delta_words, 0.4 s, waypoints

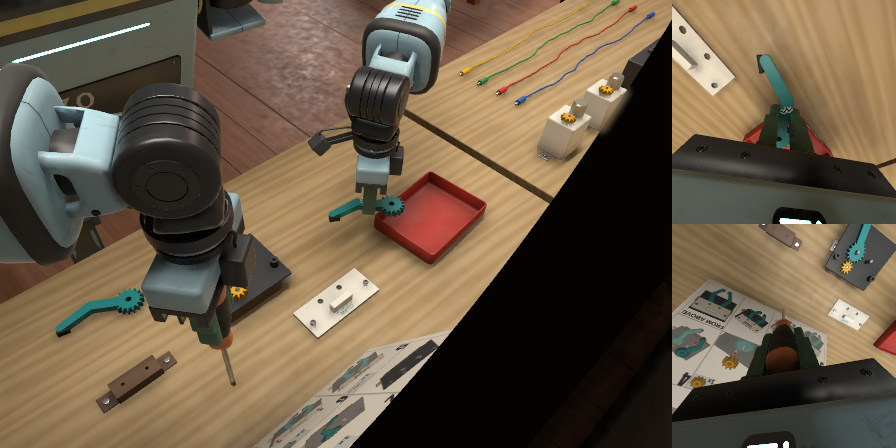R -110 438 277, 0 100 0, 14 0 99, 29. L 68 612 613, 0 100 1, 9 -1 100, 15. Base. Camera 688, 1 74 68, 100 -2 0

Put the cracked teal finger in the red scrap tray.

R right 0 close 29 L right 90 down 7 away 31 ccw 26 close 15
